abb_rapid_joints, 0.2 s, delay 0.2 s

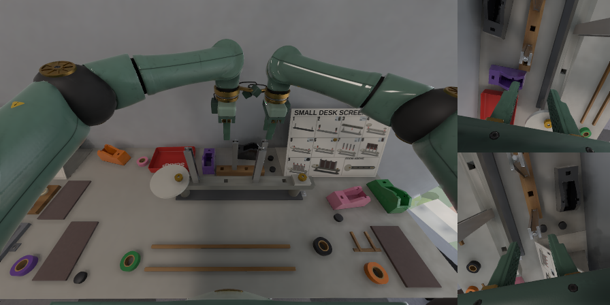R joints 99 23 -89 73 129 -113 -3, 568 -137 248, -1 0 -100, 100 0 -1, 42. L joints 105 4 -97 63 135 -108 3, 548 7 264, -1 1 -100, -100 0 1, 42. Torso joints 336. Base. Head 0 47. Camera 147 0 592, 68 0 -73, 0 -100 0
T_ROB_R: MoveAbsJ [98.7,23.2,-88.8,72.9,128.8,-113.4,-2.7], vmax, fine, tool0;
T_ROB_R: g_MoveTo 41.5;
T_ROB_L: MoveAbsJ [105.0,4.0,-96.6,63.0,134.9,-108.4,2.9], vmax, fine, tool0;
T_ROB_L: g_MoveTo 41.5;
Set_torso [336.2];
Set_base [0.0,0.0,0.0];
Set_head [0.0,47.0];

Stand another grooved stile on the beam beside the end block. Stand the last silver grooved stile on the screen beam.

T_ROB_R: MoveAbsJ [97.3,23.0,-88.5,72.0,126.4,-112.0,-4.2], vmax, fine, tool0;
T_ROB_L: MoveAbsJ [100.6,-5.8,-95.7,46.2,130.7,-107.3,-4.2], vmax, fine, tool0;
Set_base [0.0,-0.1,0.0];
